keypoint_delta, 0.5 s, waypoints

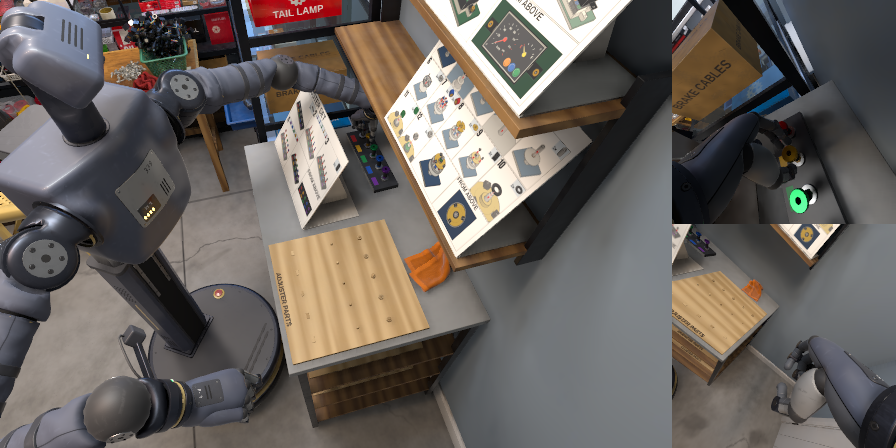R -178 730 165, 0 100 1, 93 0 38, 11, tips 17 28 107, 17 66 108, 6 43 74, -10 40 66, -21 39 60. L 109 1013 1123, 6 99 -13, 43 -14 -89, 29, tips 14 -25 124, 24 -69 125, 6 -69 125, -10 -40 66, -21 -39 60. Base. Camera 1082, -1 81 58, 100 1 0

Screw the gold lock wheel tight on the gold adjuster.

R501500500495501498504501501t500500500i500500500m500500499r500500500l500500499 L501484500495500504502499497t500499500i500500500m500500500r500500500l500500500 B500500500
